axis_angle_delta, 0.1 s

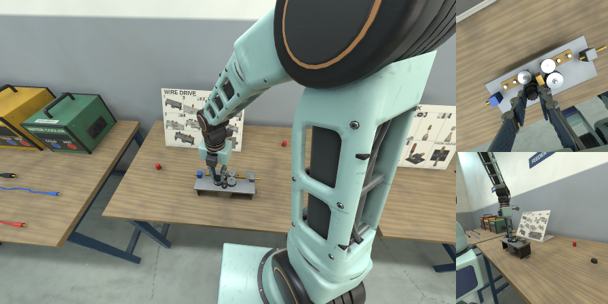R 344 217 134, 0 0 -100, -18 -98 0, 25. Base. Camera -3 142 692, 64 6 -76, 10 -100 0

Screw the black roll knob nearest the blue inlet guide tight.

position: 0.1 0.1 0.0; rotation: 0.00 0.00 -1.00 17.4; gripper: 2.0
base: 0.0 0.0 0.0
